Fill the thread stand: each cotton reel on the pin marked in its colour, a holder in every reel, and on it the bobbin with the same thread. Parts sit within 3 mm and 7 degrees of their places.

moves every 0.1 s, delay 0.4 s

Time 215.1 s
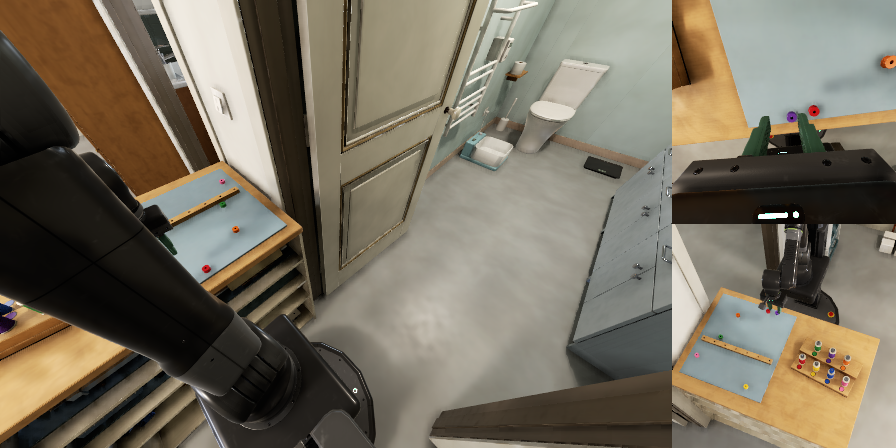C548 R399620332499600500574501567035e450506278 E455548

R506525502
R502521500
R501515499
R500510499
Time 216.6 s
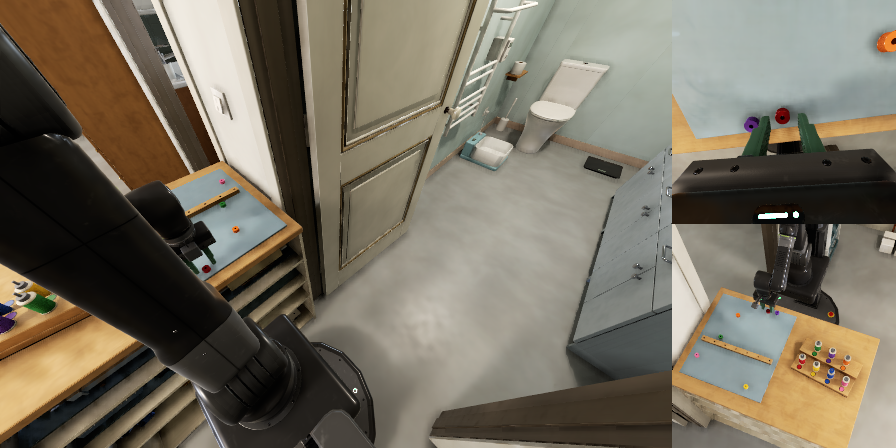C548 R410637335500600500575500567035e443508285 E455548

R499506500
R499507500
R499506500
R500505500
R500504500
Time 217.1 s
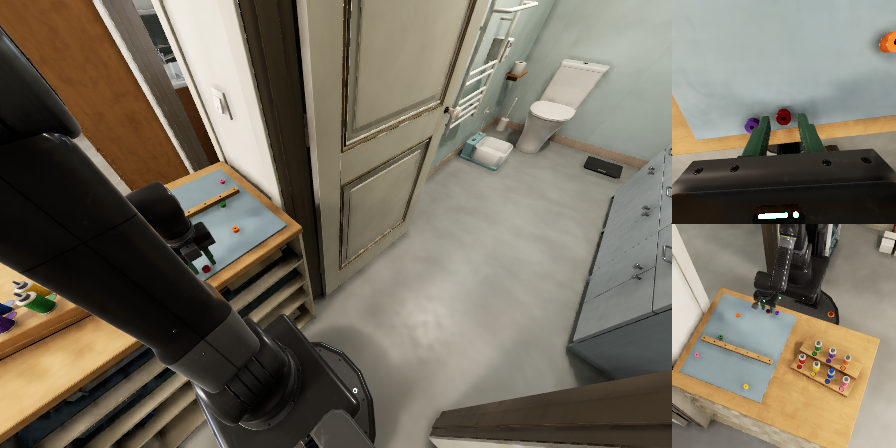C548 R409638335500600500575500567035e442508286 E455548

hold
hold
R500500499500500500465
hold
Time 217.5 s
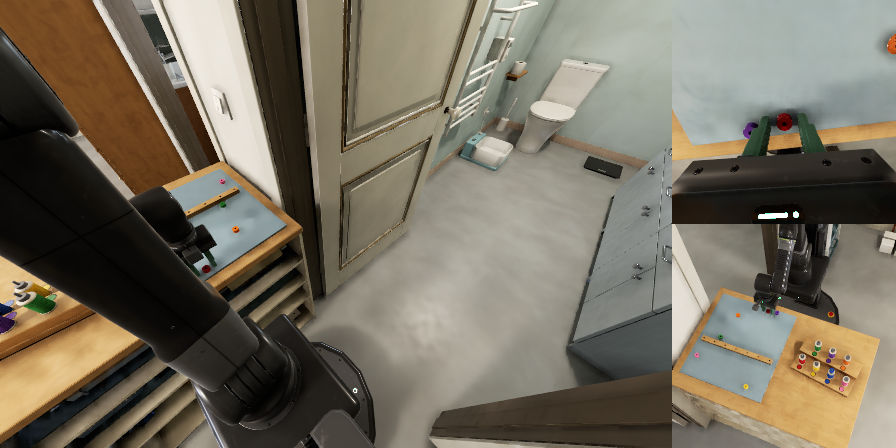C548 R409640335500600500575500567035e440509288 E455548

hold
hold
hold
hold
hold
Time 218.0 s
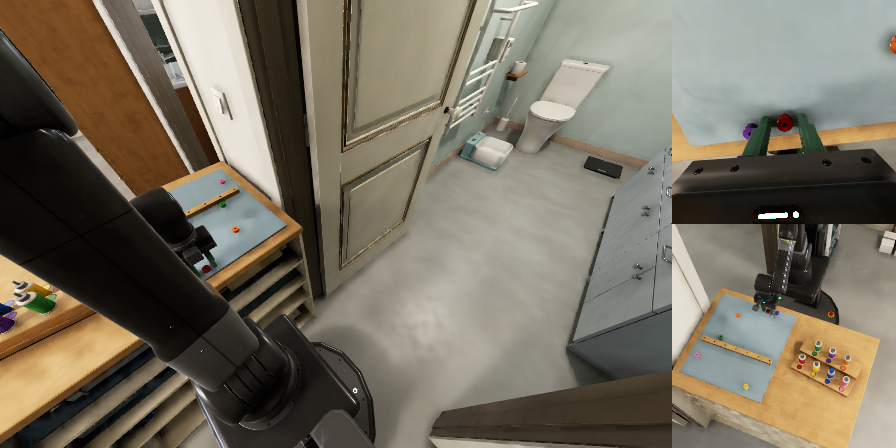C548 R409641335500600500575500567024e440509288 E455548

hold
R500493500
R500485500
R500475499
R498467499
R491459498
R483457497
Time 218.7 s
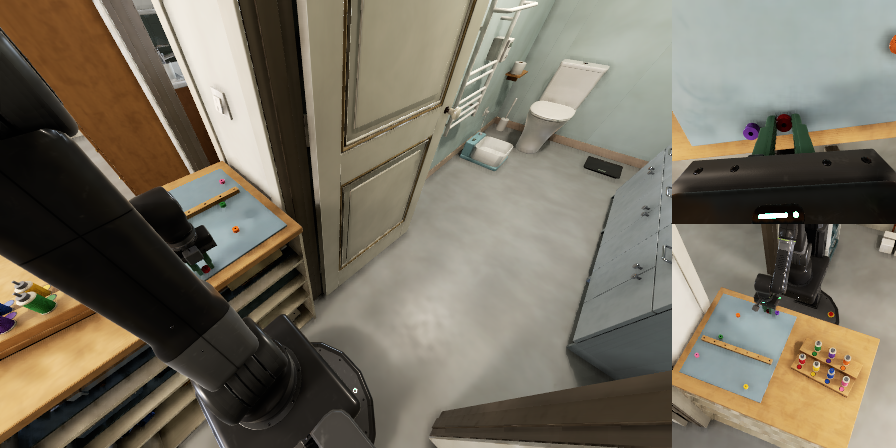C548 R409639335500600500575500567019e442508286 E455548

R470464494
R458474492
R450483492
R447490493
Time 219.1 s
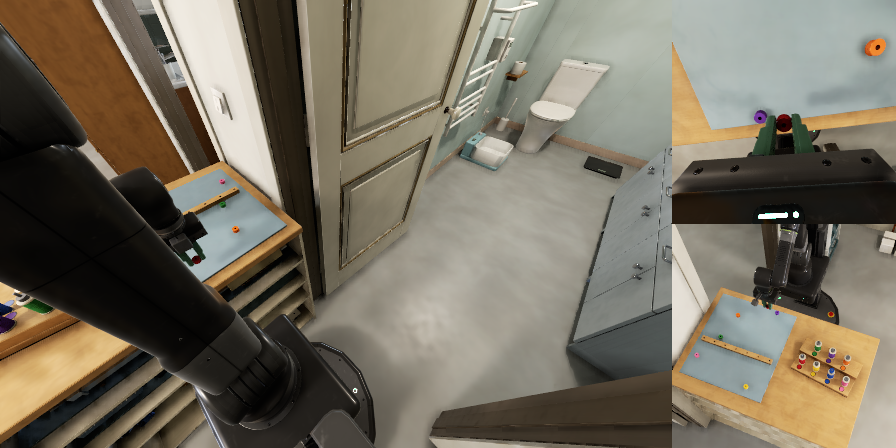C548 R406623334500600500575500567019e451506277 E455548

R445494494
R445496495
R445497494
R446498492
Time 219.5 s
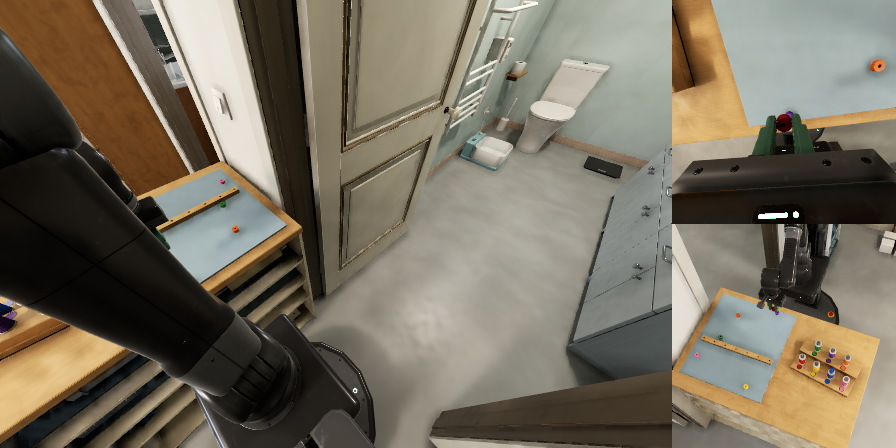C548 R388613331500600500574499567019e445507279 E455548

R447498492
R448497494
R452498495
R459499495
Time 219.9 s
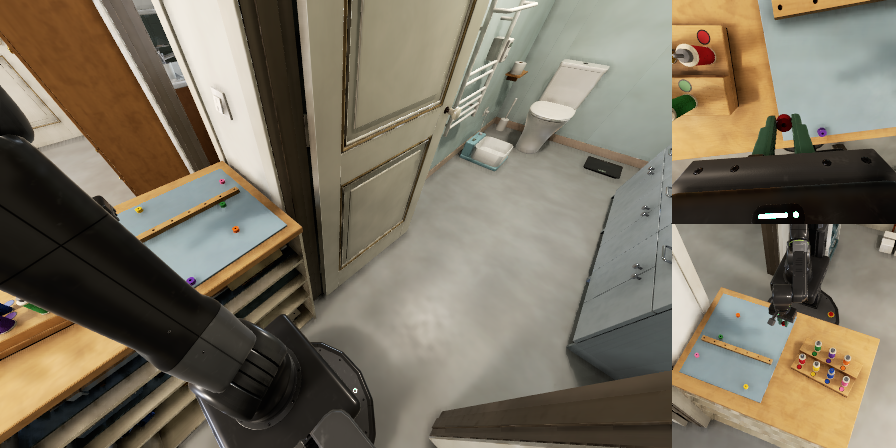C548 R364611329501600500575500567019e430510284 E455548

R466501495
R473503496
R481508497
R488512498
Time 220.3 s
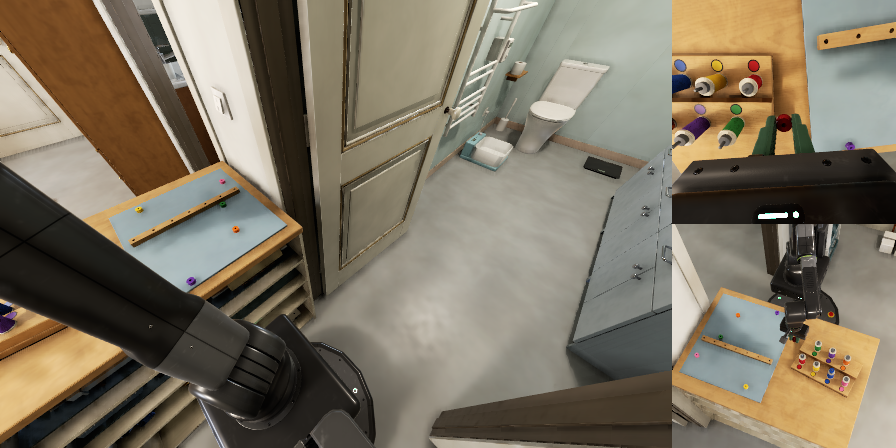C548 R342610326501600500574500567019e415516286 E455548

R495512499
R499508500
hold
hold
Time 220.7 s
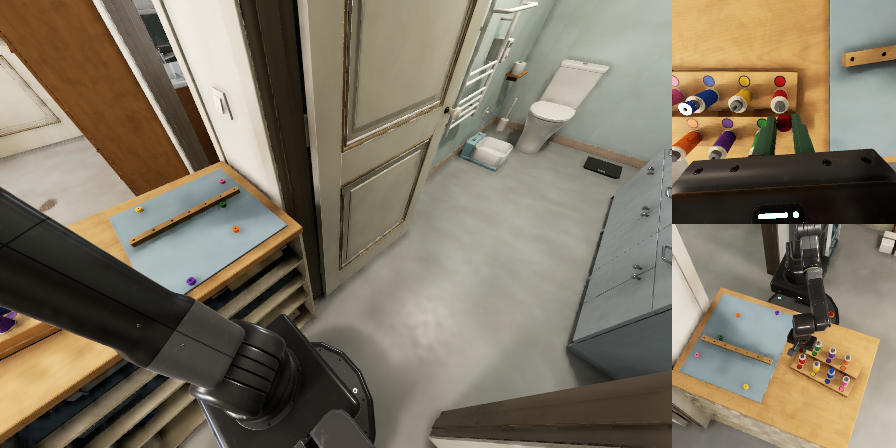C548 R331614325500600500574500567019e407520287 E455548

hold
hold
hold
R502499500
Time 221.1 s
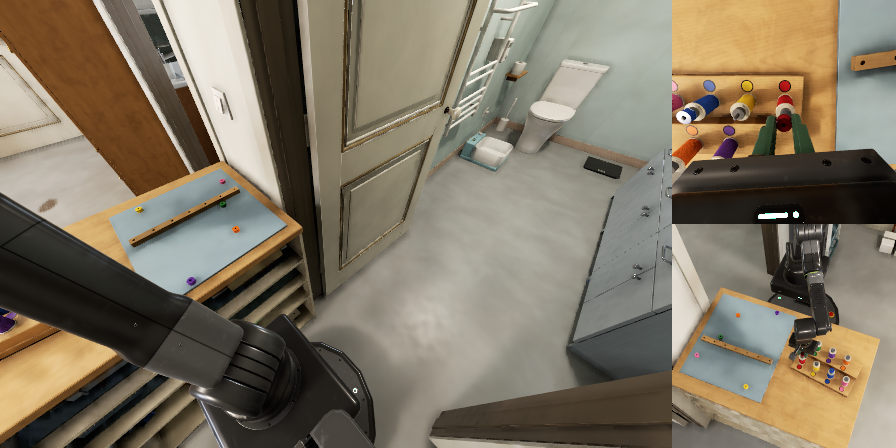C548 R330616325500600500574500567019e406521287 E455548

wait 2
R502499499
hold
R502499500
R503500500
R504501500
R503501500
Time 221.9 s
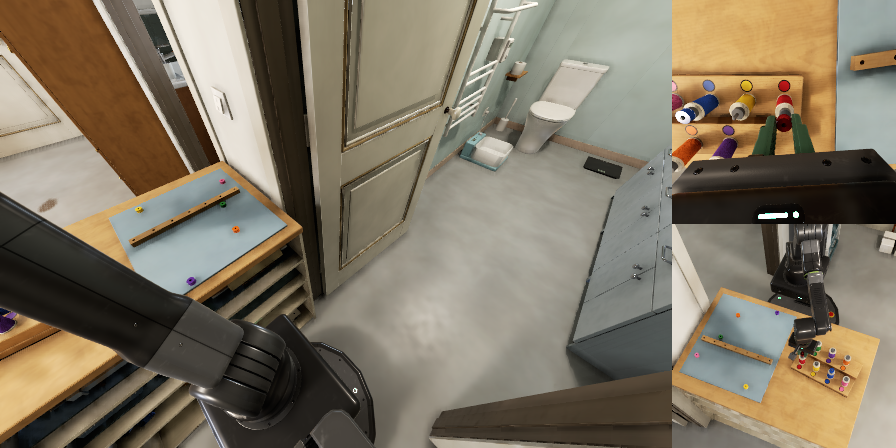C548 R330616325500600500575500567019e406521287 E455548

hold
R501500499
R501501499
R502501500
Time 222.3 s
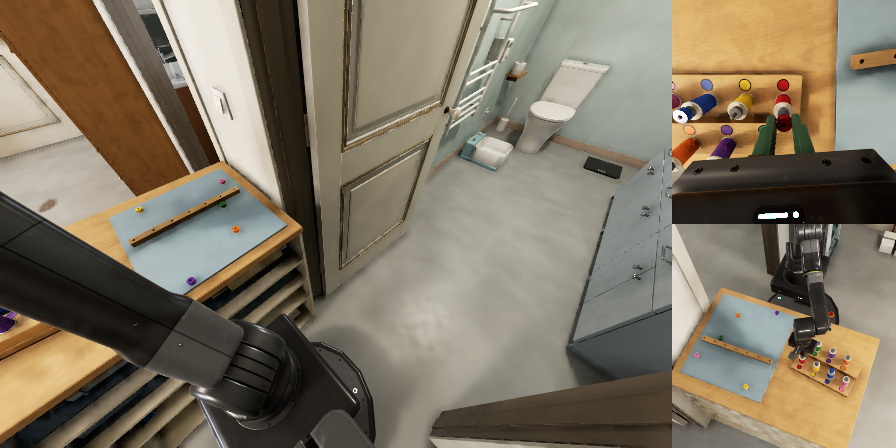C548 R331617325500600500574500567019e407520287 E455548

R502501500
R501501500
R501503500
R501504500
R501504500
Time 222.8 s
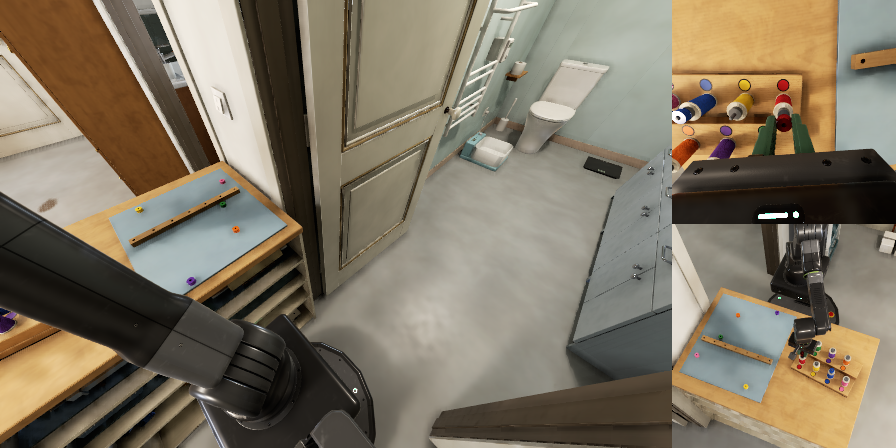C548 R331618325500600500574500567019e406521287 E455548

R501503500
R501503500
R502502500
R502502500
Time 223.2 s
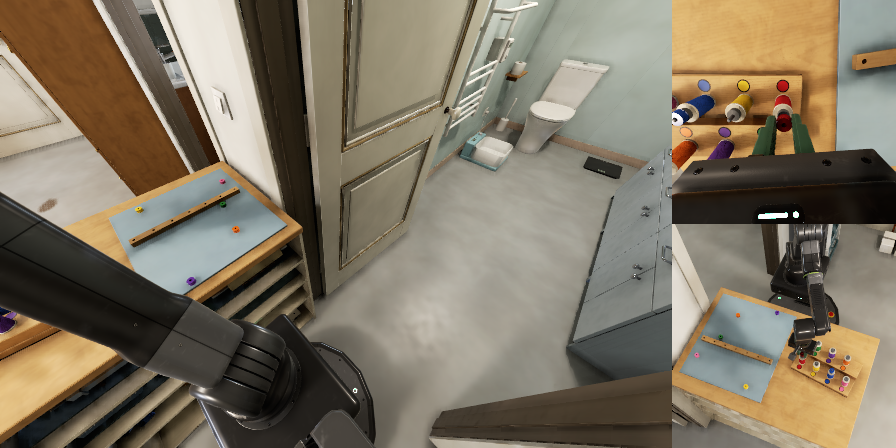C548 R331619325500600500575500567019e406521287 E455548

hold
R501500500
R501500500
hold
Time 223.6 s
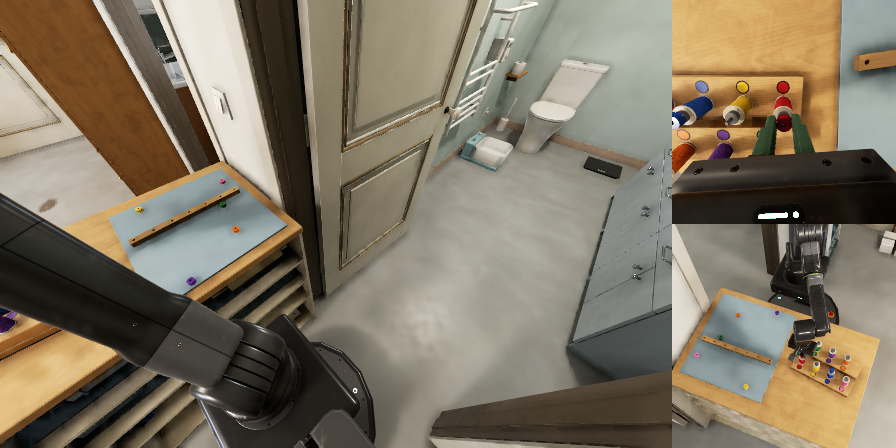C548 R331621325500600500575500567019e405521287 E455548

hold
R502499500500500500516
hold
hold
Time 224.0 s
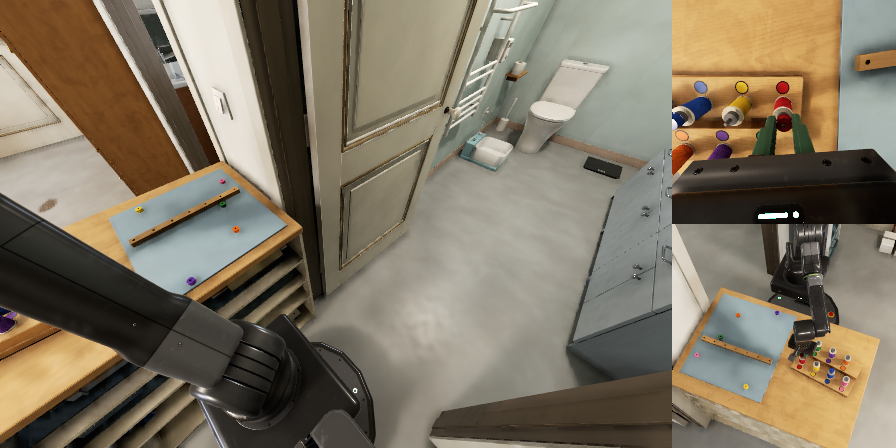C548 R331621325500600500575500567019e405521287 E455548

R501499500
hold
hold
hold
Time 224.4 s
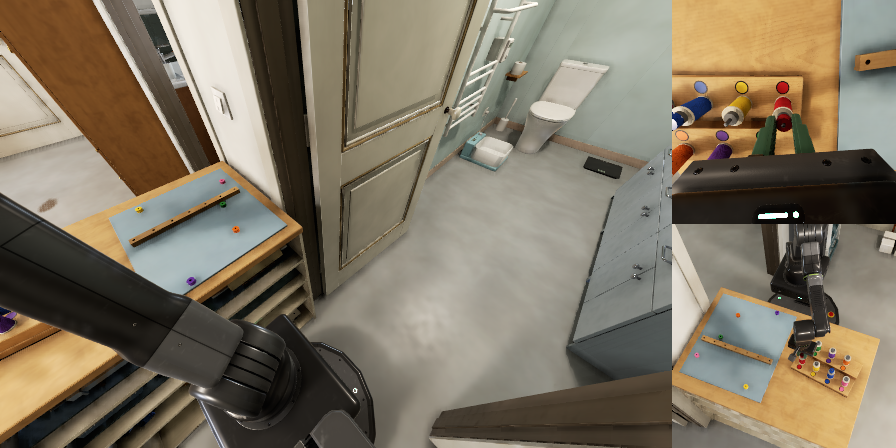C548 R331621325500600500575500567036e405521287 E455548

R501493500
R501485502
R500479509
R500479519
R500489533
R500501544
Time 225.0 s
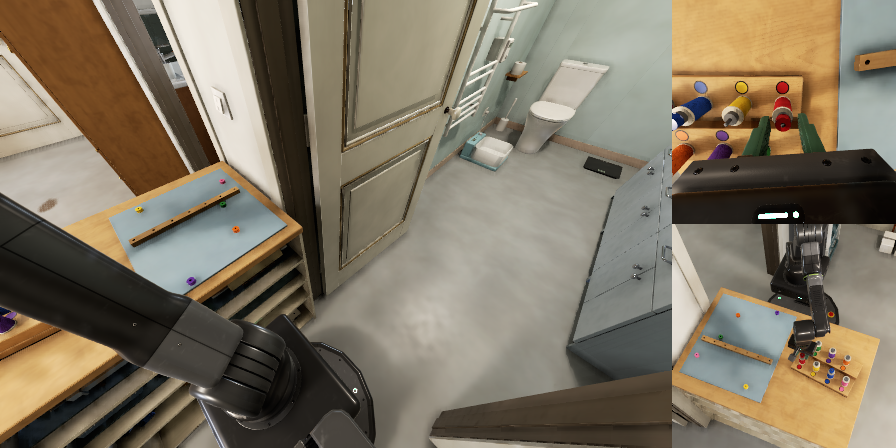C548 R331619325500600500574500567035e406521287 E455548

R500506549
R501506549
R500506548
R500507548
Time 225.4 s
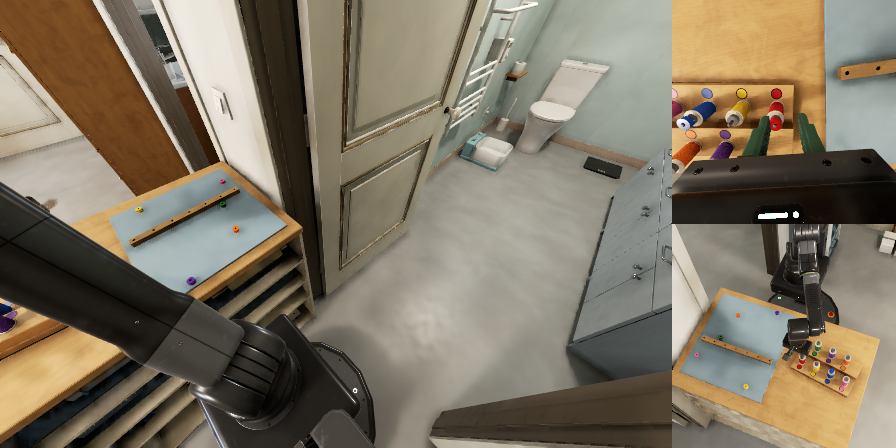C548 R330613336500600500574500567035e404523293 E455548

R500508549
R501508549
R500509550
R499510550
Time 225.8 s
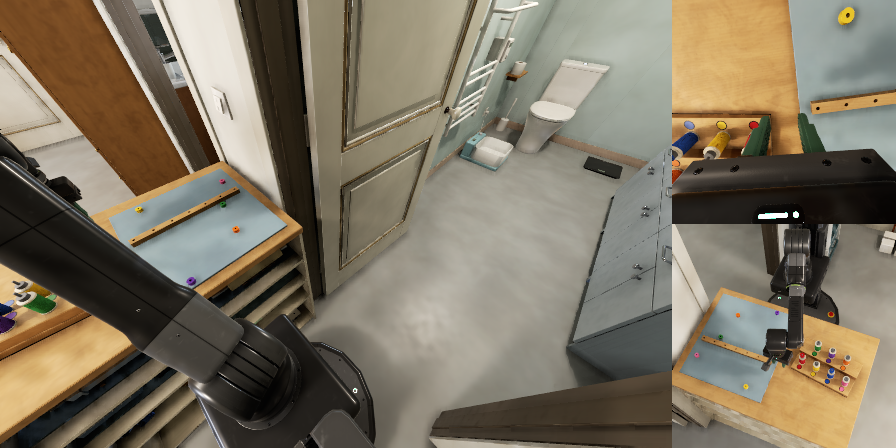C548 R330616357500600499574500567035e399530304 E455548

R498512545
R499513536
R501518524
R501522514
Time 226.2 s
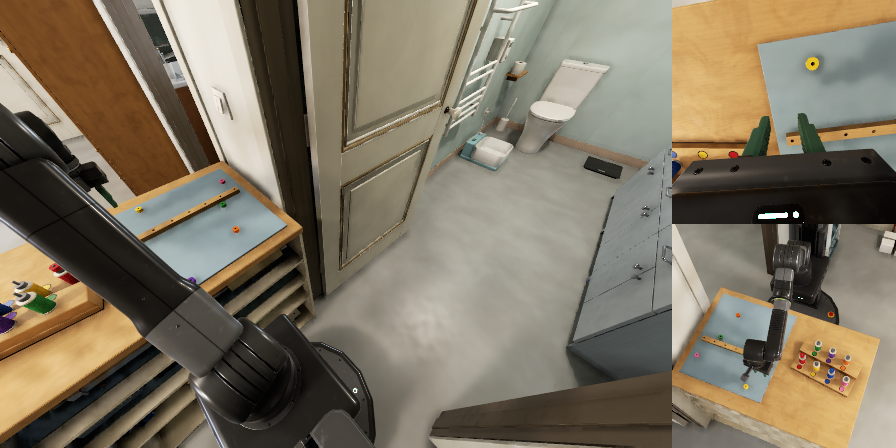C548 R330620379500600499574500567035e393541318 E455548

R501522507
R501519501
R501514499
R501509498
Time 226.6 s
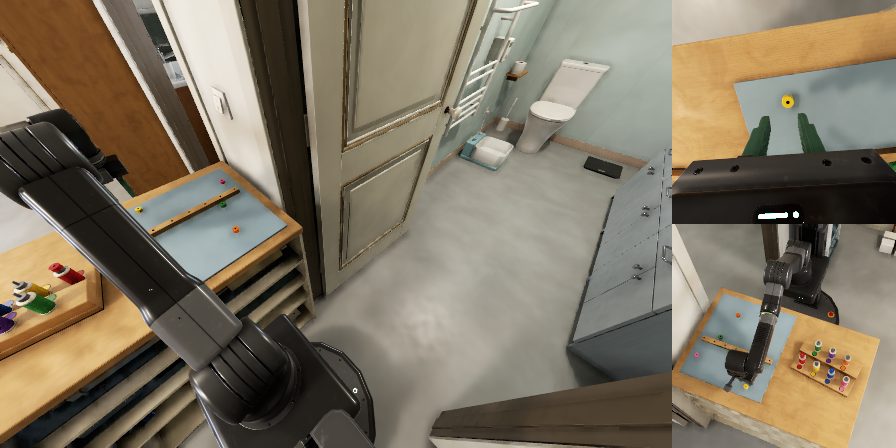C548 R330628392500600499574500567035e390551326 E455548

R501504499
hold
hold
hold
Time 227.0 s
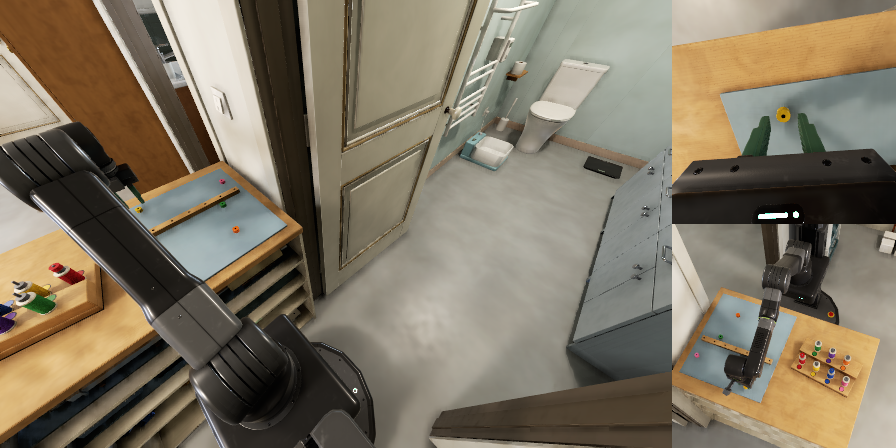C548 R330635394500600500575500567035e389553327 E455548

hold
R500499499
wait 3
R501503499
R500506499
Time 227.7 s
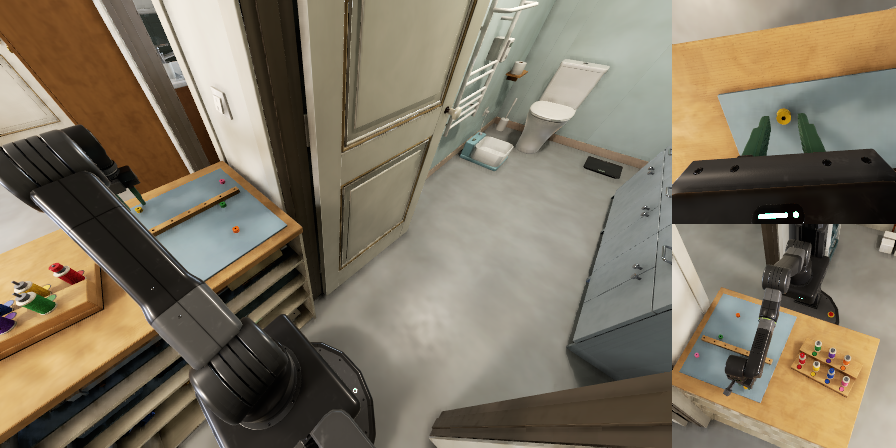C548 R329636393500600500574500567035e389553327 E455548

R500507499
R501507500
R502507500
R502506500
hold
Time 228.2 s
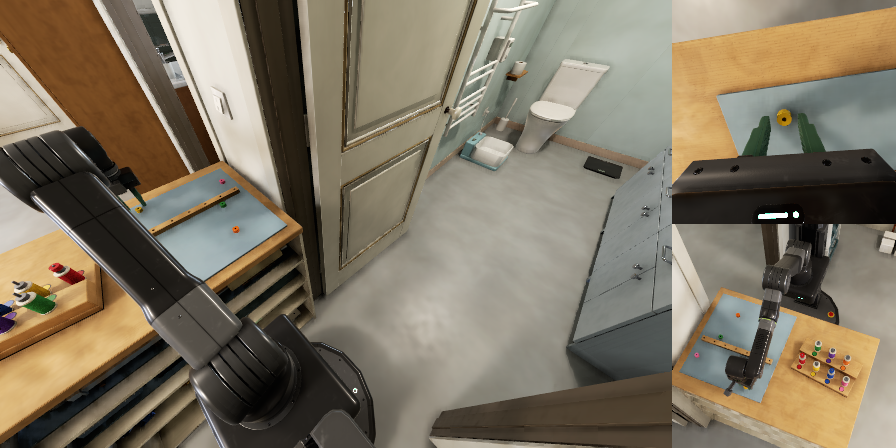C548 R329638393500600500574500567035e388553327 E455548

hold
R500499499500500500465
hold
hold
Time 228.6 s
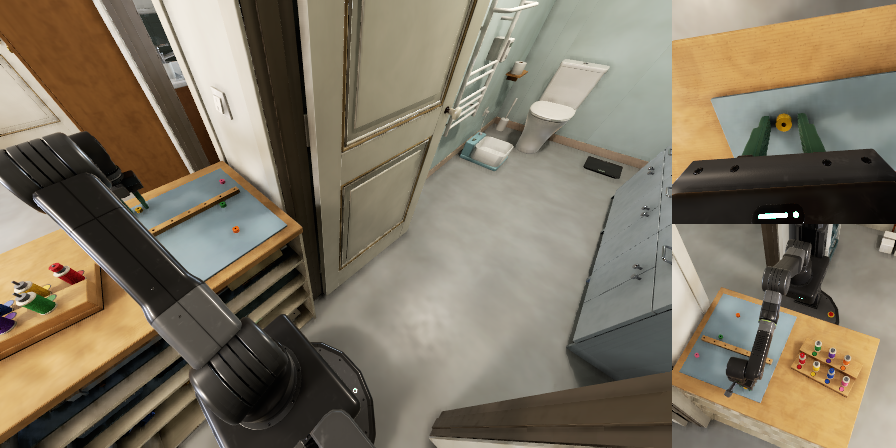C548 R330641393500600500575500567035e388554327 E455548

hold
hold
hold
hold
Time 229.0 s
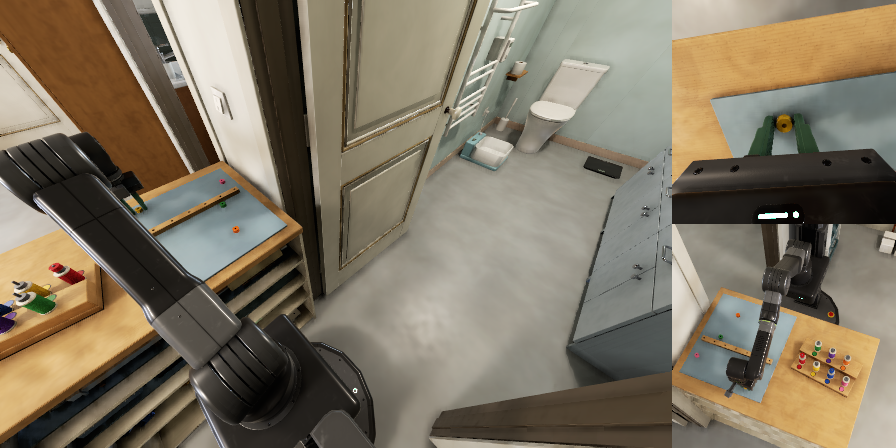C548 R329641393500600500575500567020e388554327 E455548

hold
R501493499
R501486499
R501477499
R501471498
R500464494
R499460488
R498462477
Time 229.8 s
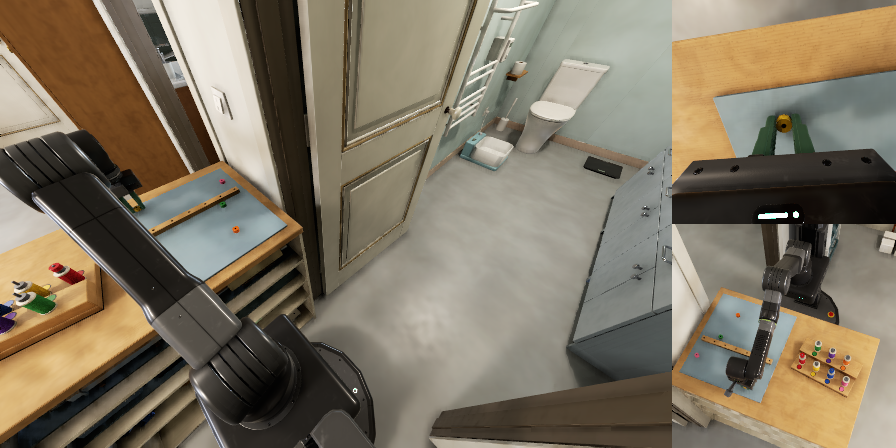C548 R330637393500600500575500567020e389552326 E455548

R498467467
R496476458
R493485454
R492492451
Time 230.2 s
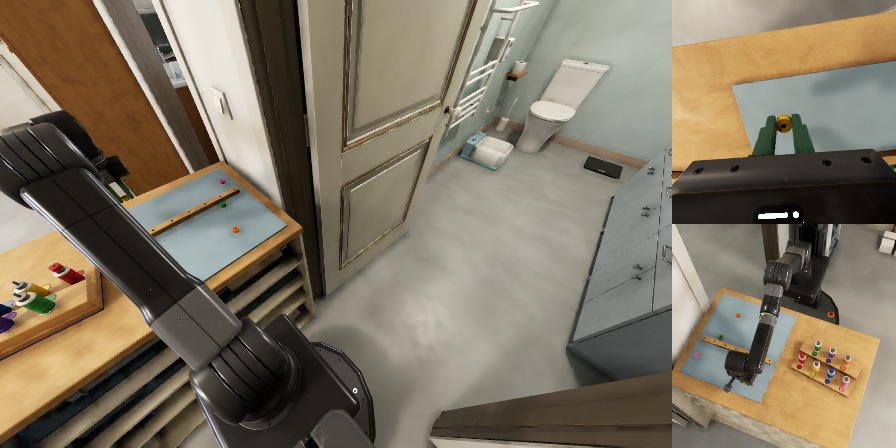C548 R329622390500600500575500567020e391546321 E455548

R492495449
R491496448
R491496448
R492497449
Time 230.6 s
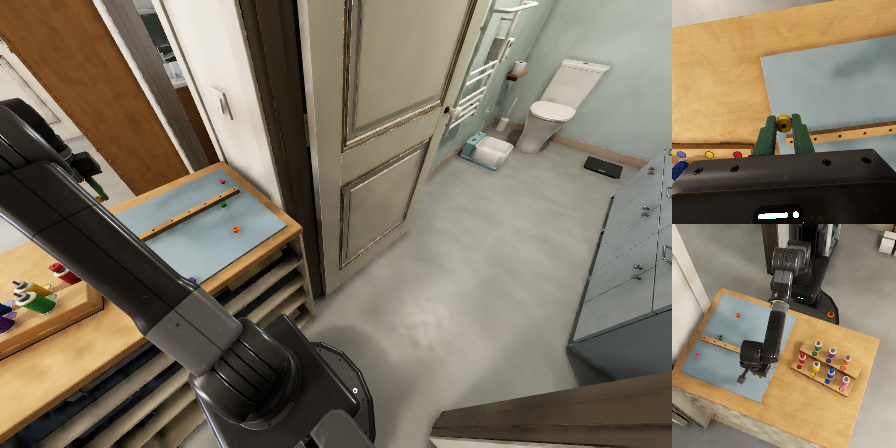C548 R326613372500600500575500567020e394536310 E455548

R493498450
R494498451
R495496453
R495495458
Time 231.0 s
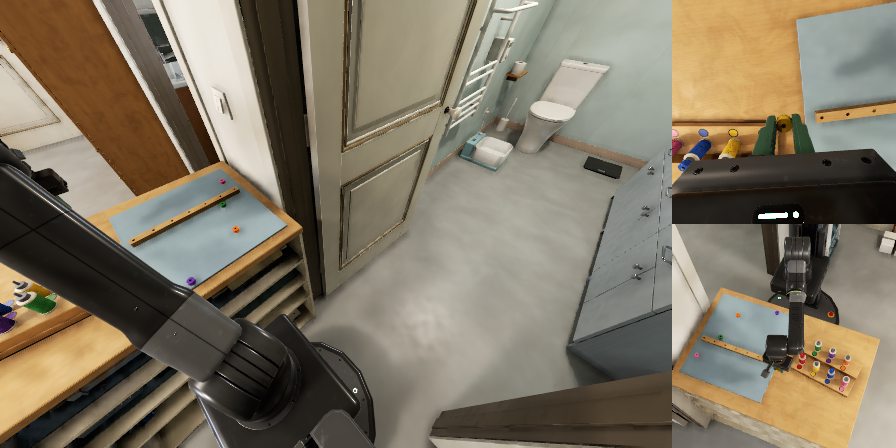C548 R322612349500600500575500567020e397529298 E455548

R494496463
R495501468
R497505474
R499509482
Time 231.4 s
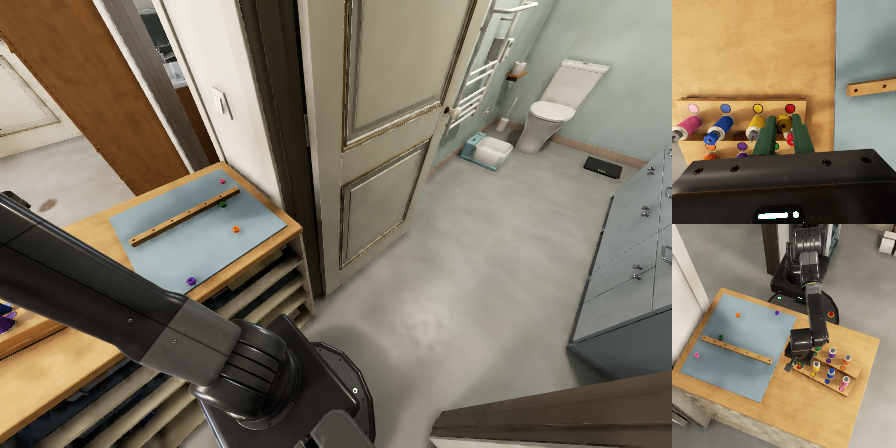C548 R319611329500600500575500567020e399526288 E455548

R501512489
R501510495
R502507498
R501503500
